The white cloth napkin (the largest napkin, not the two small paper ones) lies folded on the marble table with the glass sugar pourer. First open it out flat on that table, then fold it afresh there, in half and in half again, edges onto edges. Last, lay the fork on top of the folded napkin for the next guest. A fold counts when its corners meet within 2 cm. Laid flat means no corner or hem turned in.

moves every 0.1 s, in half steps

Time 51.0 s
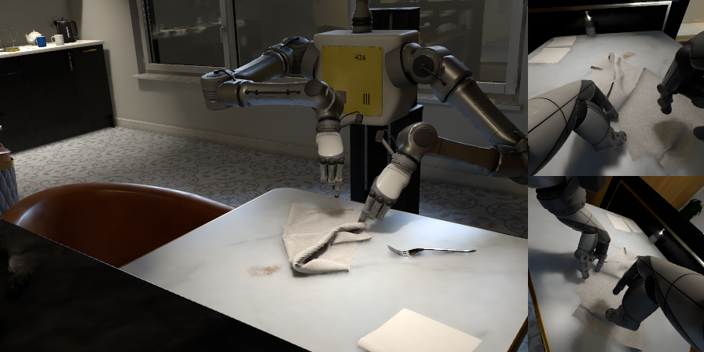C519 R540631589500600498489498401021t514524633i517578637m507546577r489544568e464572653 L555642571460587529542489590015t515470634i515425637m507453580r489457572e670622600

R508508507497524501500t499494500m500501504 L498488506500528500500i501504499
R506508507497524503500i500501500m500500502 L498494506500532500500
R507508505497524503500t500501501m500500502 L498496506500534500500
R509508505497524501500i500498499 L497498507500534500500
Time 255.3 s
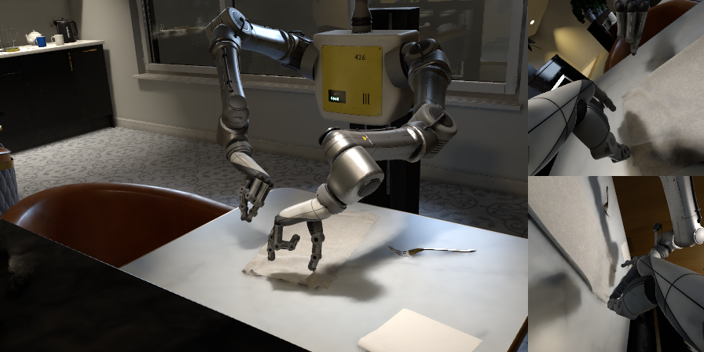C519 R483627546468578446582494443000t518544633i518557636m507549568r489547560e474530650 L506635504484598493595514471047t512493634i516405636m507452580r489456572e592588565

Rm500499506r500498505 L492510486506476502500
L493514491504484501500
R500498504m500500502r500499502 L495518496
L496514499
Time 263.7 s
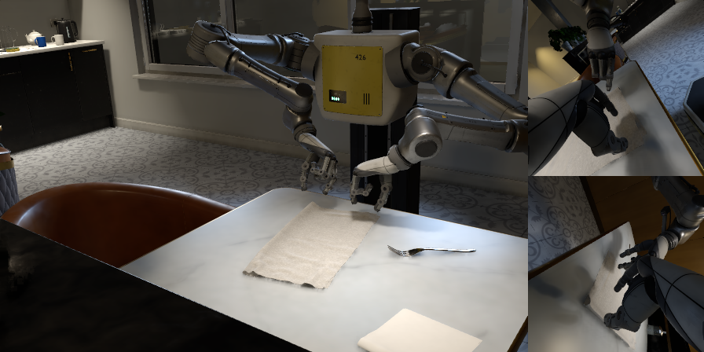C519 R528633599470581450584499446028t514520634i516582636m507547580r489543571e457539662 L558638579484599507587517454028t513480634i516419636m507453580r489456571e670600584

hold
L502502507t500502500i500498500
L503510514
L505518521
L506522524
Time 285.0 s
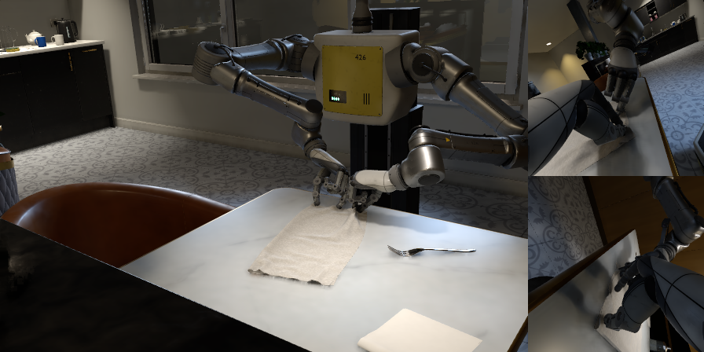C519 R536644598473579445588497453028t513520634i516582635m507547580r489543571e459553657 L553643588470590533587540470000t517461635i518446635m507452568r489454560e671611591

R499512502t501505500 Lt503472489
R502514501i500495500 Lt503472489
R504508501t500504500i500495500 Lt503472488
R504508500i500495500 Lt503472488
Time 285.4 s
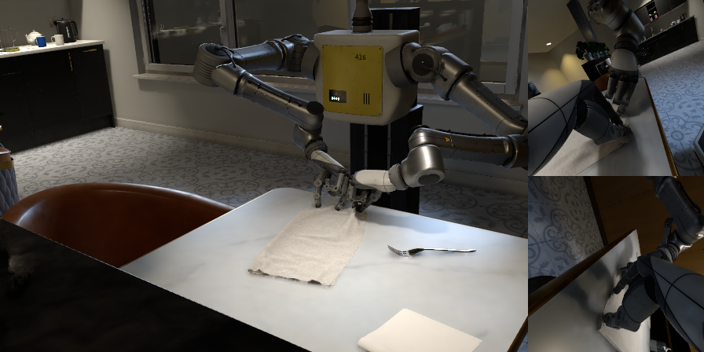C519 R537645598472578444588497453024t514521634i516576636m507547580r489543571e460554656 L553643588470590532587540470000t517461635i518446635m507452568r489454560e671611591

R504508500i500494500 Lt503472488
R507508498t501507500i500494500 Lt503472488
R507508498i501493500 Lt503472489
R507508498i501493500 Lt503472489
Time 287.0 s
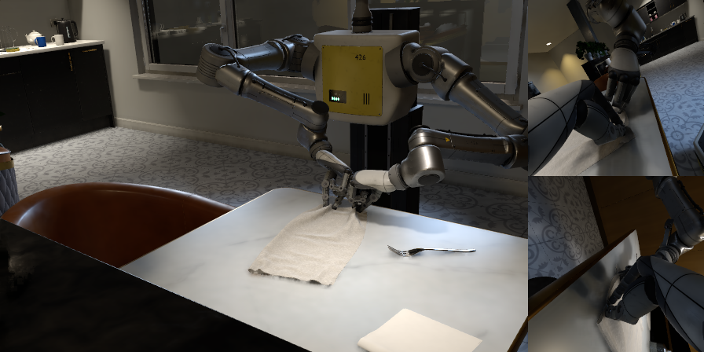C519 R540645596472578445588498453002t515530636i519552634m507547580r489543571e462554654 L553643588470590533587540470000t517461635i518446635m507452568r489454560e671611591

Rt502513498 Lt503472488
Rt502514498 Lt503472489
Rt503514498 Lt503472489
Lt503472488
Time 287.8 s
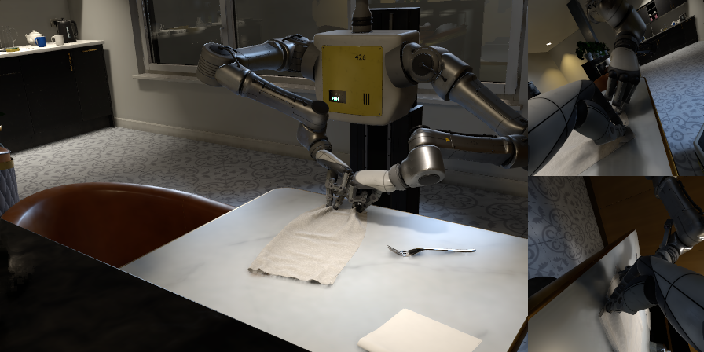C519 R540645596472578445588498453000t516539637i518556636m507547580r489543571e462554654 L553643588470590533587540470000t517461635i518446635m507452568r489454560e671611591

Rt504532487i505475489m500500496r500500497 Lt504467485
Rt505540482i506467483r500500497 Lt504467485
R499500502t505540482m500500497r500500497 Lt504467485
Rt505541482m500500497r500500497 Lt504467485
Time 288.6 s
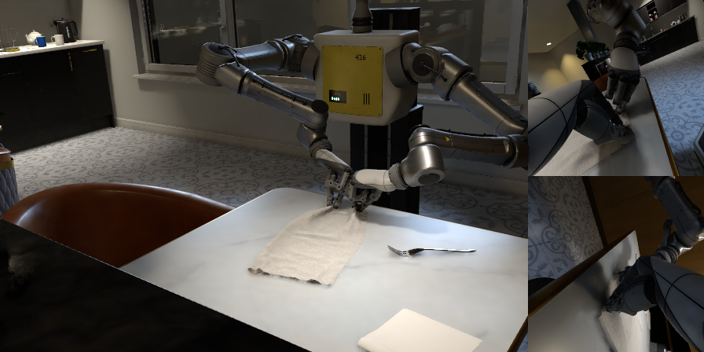C519 R540644596473579445588497453000t517540637i518554635m507547571r489544563e462554654 L553642588470590533587540470000t517461635i518446635m507452568r489454560e671611591

R500486500t503525492i503484493m500500497r500501497 L499486502t504467485
R498482499t503525492m500501497r500501498 L500482500t504467485
R497478497t503524492r500501499 L499478497t504467485
R497476497t503524493m500502499r500502499 L497476497t504467485
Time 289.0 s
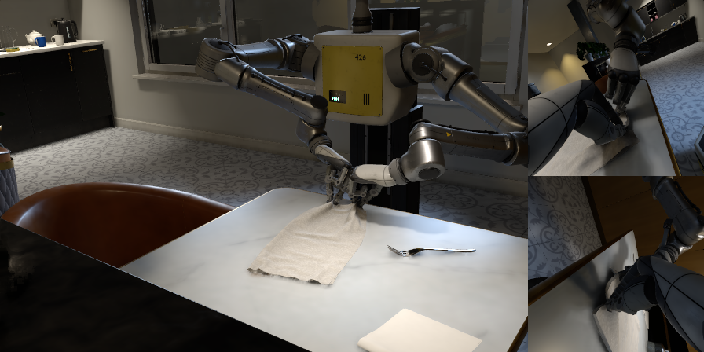C519 R539640595473579445588497453000t517541636i518556636m507548568r489545561e462550654 L553639587470590533587540470000t517461635i518446635m507452568r489454560e671609590

R499476497t503524493 L497478497t504467485
R498480499t503524492 L498482499t504467485
R500488500t503523492 L500486500t504467485
R499494502t503523492 Lt504467485
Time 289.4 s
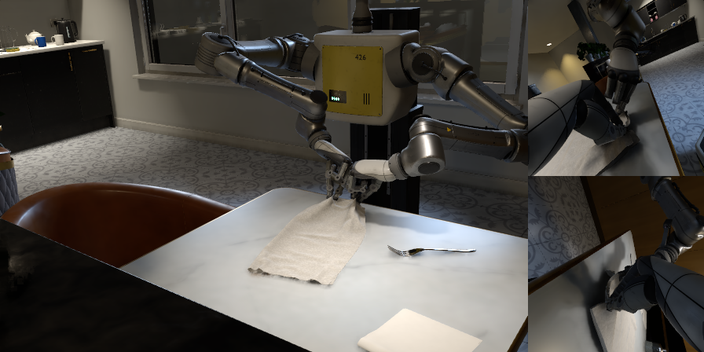C519 R539637595473579445588497453000t517541637i518557636m507549568r489547560e462546654 L553636586470590532587540469000t517461635i518446635m507452568r489454560e670607588

Rt503523493 Lt504467485
Rt503523493 Lt504467485
Rt503523493 Lt504467485
Rt503523492 Lt504467485
Rt503523492 Lt504467485
Rt503523492 Lt504467485
Rt503523493 Lt504467485
Rt503523493 Lt504467485
Rt503523493 Lt504467485
Rt503523492 Lt504467485
Rt503523492 Lt504467485
Rt503523492 Lt504467485
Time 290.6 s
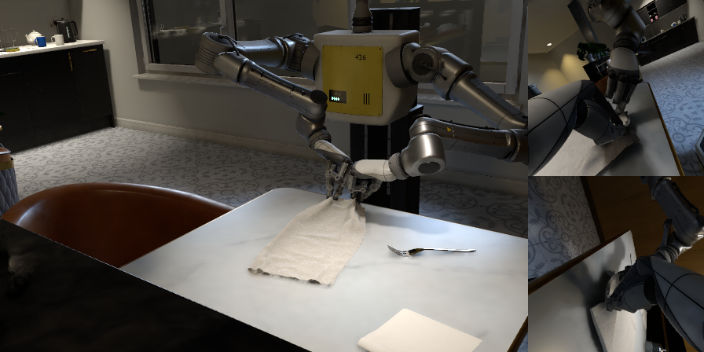C519 R539637595473579445588497453000t517541637i518557636m507549568r489547560e462546654 L553636586470590533587540470000t517461635i518446635m507452568r489454560e670607588

Rt503523493 Lt504467485
Rt503523493 Lt504467485
Rt503523493 Lt504467485
Rt503523492 Lt504467485
Rt503523492 Lt504467485
Rt503523492 Lt504467485
Rt503523493 Lt504467485
Rt503523493 Lt504467485
Rt503523493 Lt504467485
Rt503523492 Lt504467485
Rt503523492 Lt504467485
Rt503523492 Lt504467485
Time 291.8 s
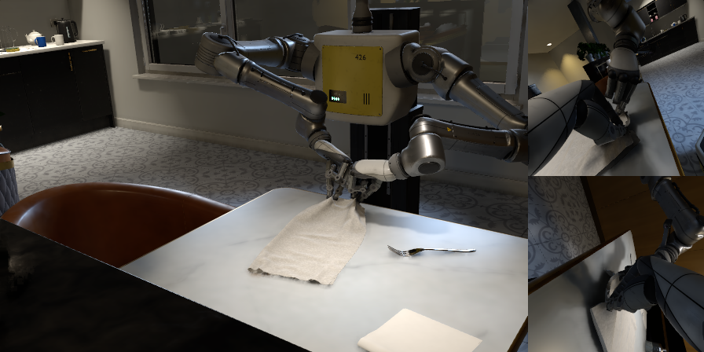C519 R539637595473579445588497453000t517541637i518557636m507549568r489547560e462546654 L553636586470590533587540470000t517461635i518446635m507452568r489454560e670607588

Rt503523493 Lt504467485
Rt503523493 Lt504467485
Rt503523493 Lt504467485
Rt503523492 Lt504467485
Rt503523492 Lt504467485
Rt503523492 Lt504467485
Rt503523493 Lt504467485
Rt503523493 Lt504467485
Rt503523493 Lt504467485
Rt503523492 Lt504467485
Rt503523492 Lt504467485
R499496502t503523492 L499496502t504467485
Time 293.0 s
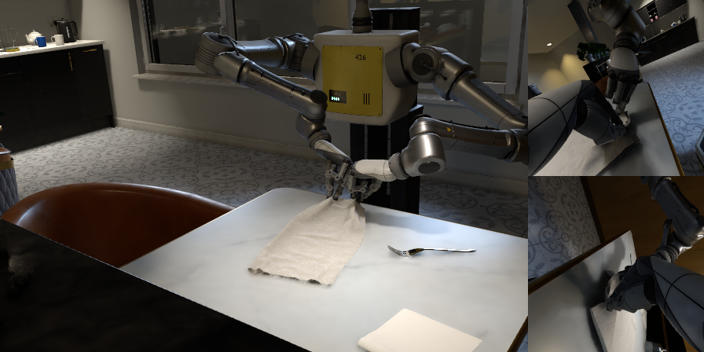C519 R539637595473579445588497453000t517541637i518557636m507549568r489547560e462546654 L553636586470590533587540470000t517461635i518446635m507452568r489454560e670607588

R498486499t503523493 L498486499t504467485
R498474495t503523493 L497474497t504467485
R495460492t503523493 L495460492t504467485
R492450488t503523492e510440506 L494450489t504467485
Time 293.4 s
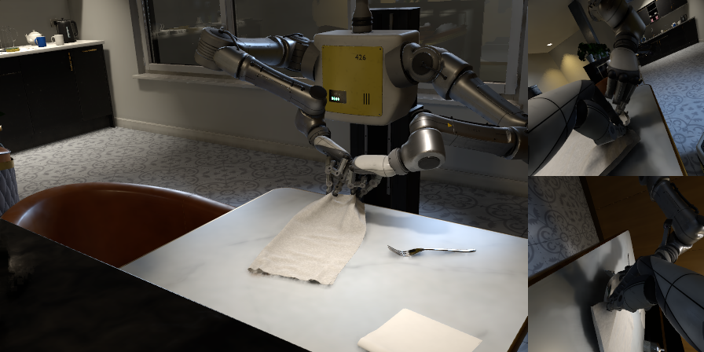C519 R539633594473579445588497453000t517541637i518557636m507549568r489547560e463541655 L552631585470590532587540470000t517461635i518446635m507452568r489454560e670605587

R491444484t503523492e512438507 L492444486t504467485
R490444481t503523492e511436511 L491442484t504467485
R489442479t503523493 L489442479t504467485
R486442475t503523493 L487442473t504467485
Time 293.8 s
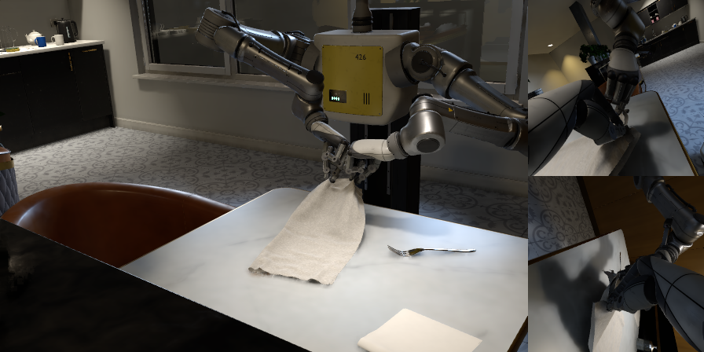C519 R536621589473579445588497453000t517541637i518557636m507549568r489547560e465528657 L550620581470590532587539470000t517461635i518446635m507452568r489454560e667600582

R484444468t503523493 L484442470t504467485
R481448465t503523492 L483446466t504467485
R477454459t503523492 L481454461t504467485
R475460454t503523492 L477460455t504467485
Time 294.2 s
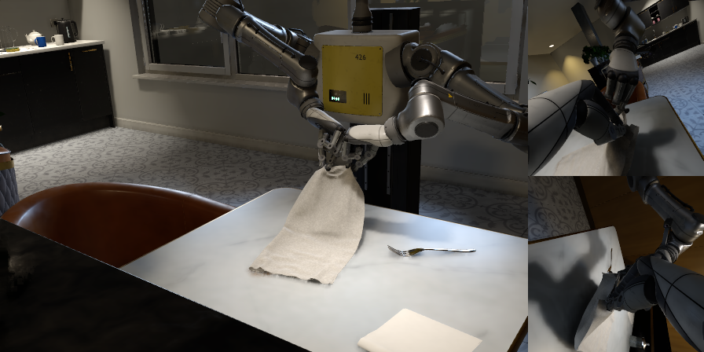C519 R533611582473579445588497453000t517541637i518557636m507549568r489547560e470516660 L547609573471590533587539469000t517461635i518446635m507452568r489454560e661596577

R474468449t503523493 L474468451t504467485
R477474453t503523493 L475474454t504467485
R483482466t503523493 L481480465t504467485
R488488480t503523492 L489486479t504467485
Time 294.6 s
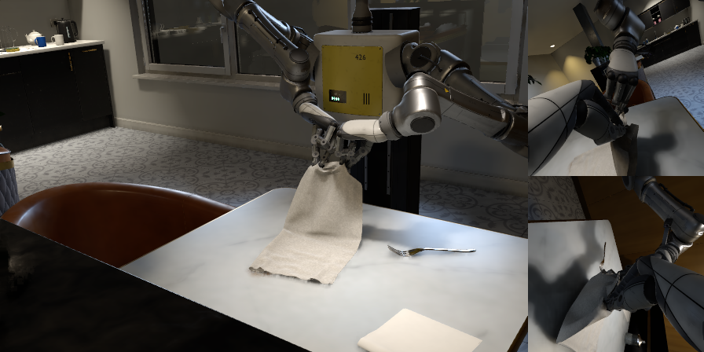C519 R528606572473579445588497453000t517541637i518557636m507549568r489547560e478507659 L542604564471590533587540469000t517461635i518446635m507452568r489454560e653594572

R494494493t503523492 Lt504467485
Rt503523492 Lt504467485
Rt503523493 Lt504467485
Rt503523493 Lt504467485
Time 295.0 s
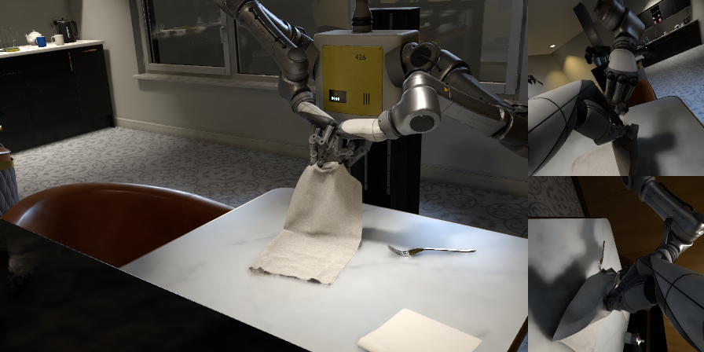C519 R527605570473579445588497453000t517541637i518557636m507549568r489547560e479507659 L542603563470590533587540469000t517461635i518446635m507452568r489454560e652594571

Rt503523493 L499498502t504467485
Rt503523492 Lt504467485
Rt503523492 Lt504467485
Rt503523492 Lt504467485
Rt503523493 Lt504467485
Rt503523493 Lt504467485
Rt503523493 Lt504467485
Rt503523492 Lt504467485
Rt503523492 Lt504467485
Rt503523492 Lt504467485
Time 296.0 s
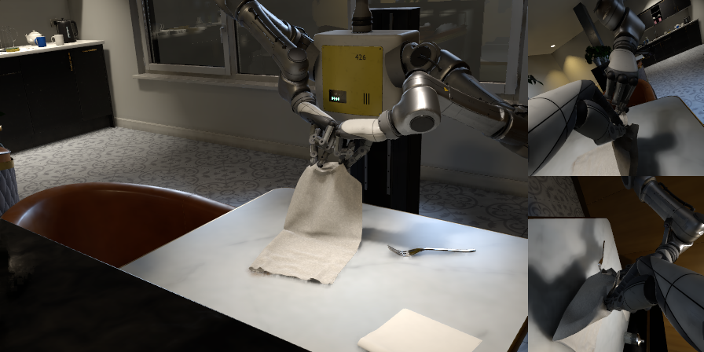C519 R527605570473579445588497453000t517541637i518557636m507549568r489547560e479507659 L541603562470590533587540470000t517461635i518446635m507452568r489454560e652594571

Rt503523493 Lt504467485
Rt503523493 Lt504467485
Rt503523493 Lt504467485
Rt503523492 Lt504467485
Rt503523492 Lt504467485
Rt503523492 Lt504467485
Rt503523493 Lt504467485
Rt503523493 Lt504467485
Rt503523493 Lt504467485
Rt503523492 Lt504467485
Rt503523492 Lt504467485
Rt503523492 Lt504467485
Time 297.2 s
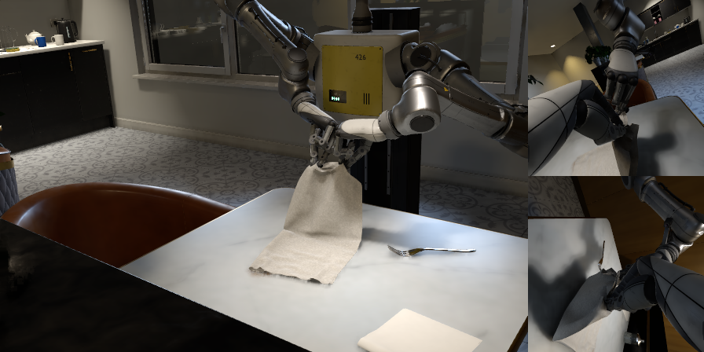C519 R527605570473579445588497453000t517541637i518557636m507549568r489547560e479507659 L541603562470590533587540470000t517461635i518446635m507452568r489454560e652594571

Rt503523493 Lt504467485
Rt503523493 Lt504467485
Rt503523493 Lt504467485
Rt503523492 Lt504467485
Rt503523492 Lt504467485
Rt503523492 Lt504467485
Rt503523493 Lt504467485
Rt503523493 Lt504467485
Rt503523493 Lt504467485
Rt503523492 Lt504467485
R499498502t503523492 L499498502t504467485
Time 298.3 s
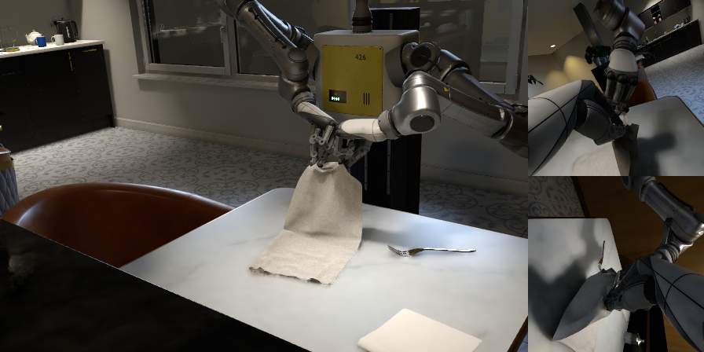C519 R527605570473579445588497453000t517542637i518557636m507549568r489547560e479507659 L541603562470590533587540470000t517461635i518446635m507452568r489454560e652594571

R496498494t503523492 L496498494t504467485
R491498486t503523493 L489498483t504467485
R482498469t503523493 L479500466t504467485
R476498457t503523493 L471502453t504467485
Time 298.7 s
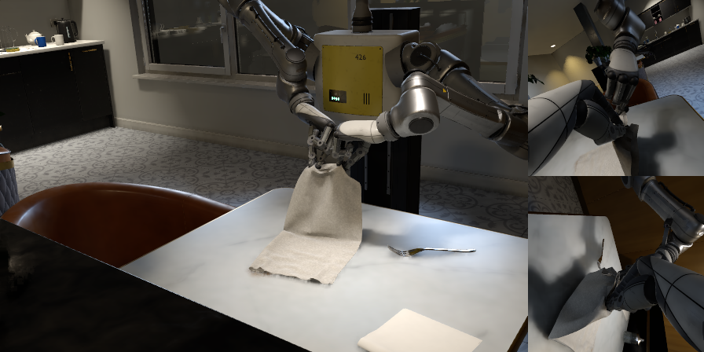C519 R525605567473579445588497453000t517541637i518557636m507549568r489547560e482506658 L539603559470590533587540469000t517461635i518446635m507452568r489454560e648594570

R471504448t503523492 L467506447t504467485
R471512446t503525492i503479492 L468512445t504467485
R469518445t503525492 L468518445t504467485
R471522448t503528490i503476490 L469522447t504467485
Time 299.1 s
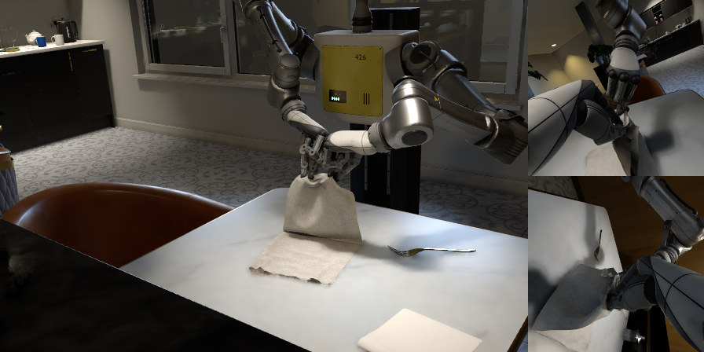C519 R519608555473579445588497453000t517542637i521557636m507549568r489547560e492507652 L533606546470590533586540470000t517461635i518446635m507452568r489454560e637595567

R472528451t504530488i502473487 L470526450t504467485
R471532453t504533486i502471486 L472530451t504467485
R474534456t505537484i505469484 L474534456t504467485
R479536460t505540482i506466482 L476536461t504467485
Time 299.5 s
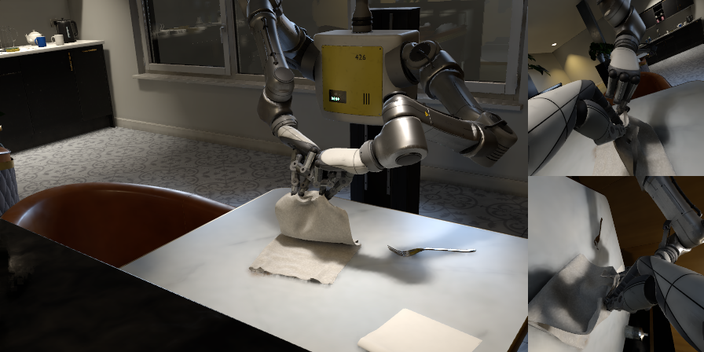C519 R513615544473579445588497453000t517541637i519555636m507549568r489547560e498515645 L527613536470589534586540470000t517461635i518446635m507452568r489454560e626595565

R481540465t505540482e504562472 L478536464t504467485
R480542469t505540482i506467482 L479538466t504467485
R480542469t505541482 L480540469t504467485
R482542469t505541482 L482542469t504467485
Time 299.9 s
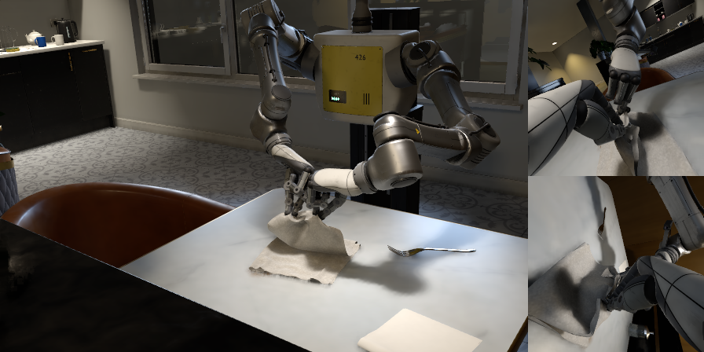C519 R509624537473579445588497453000t517541637i519555636m507549568r489547560e499527640 L522621528470589533586540470000t517461635i518446635m507452568r489454560e615595565

R486540475t505541482 L485540473t504467485
R487536482t505541482 L488534480t504467485
R491532486t505538484i506469484 L491530486t504467485
R492530488t505535486i505472486 L492528488t504467485
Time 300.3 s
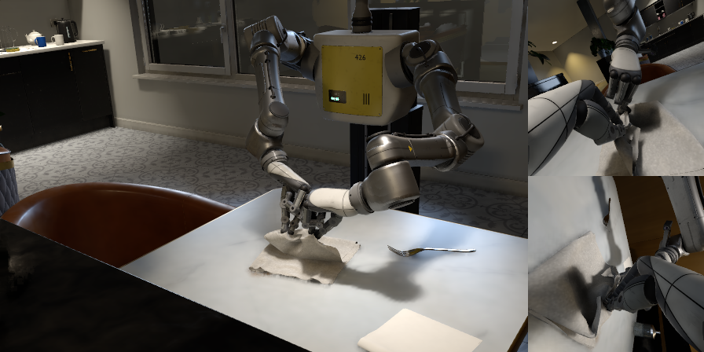C519 R507632531473579445588497453000t517541637i518555636m507549568r489547560e501537636 L519630522470590533586540470000t517461635i518446635m507452568r489454560e607595565

R492530488t503527491i503480491m500500499 L491528490t504467485
R491528490t503524492i503483493 L491528490t504467485
R495522492t503523493 L492522493t504467485
R497516497t503523493m500500501 L495514496t504467485
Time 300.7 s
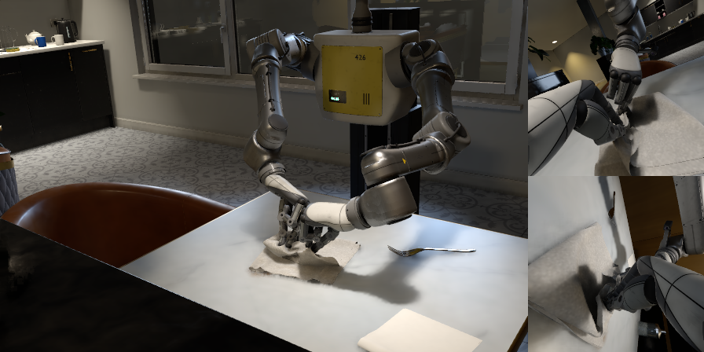C519 R505638528473579445588497453000t517541637i518556636m507549567r489547560e502545635 L517636519470590533586540470000t517461635i518446635m507452568r489454560e599593565

Rt503523493 L499504502t504467485
R499500504t503523492 Lt504467485
Rt503523492 Lt504467485
Rt503523492 Lt504467485
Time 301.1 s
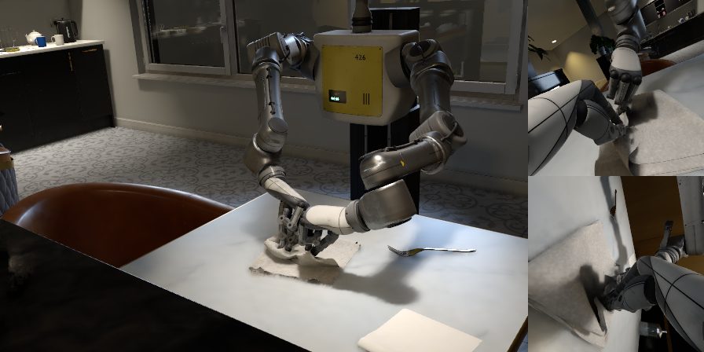C519 R505639528473579445588497453000t517541637i518556636m507549568r489547560e502547634 L517637519470590533587540469000t517461635i518446635m507452568r489454560e598593565

Rt503523493 Lt504467485
Rt503523493 Lt504467485
Rt503523493 Lt504467485
Rt503523492 L502494507t504467485
Rt503523492 Lt504467485
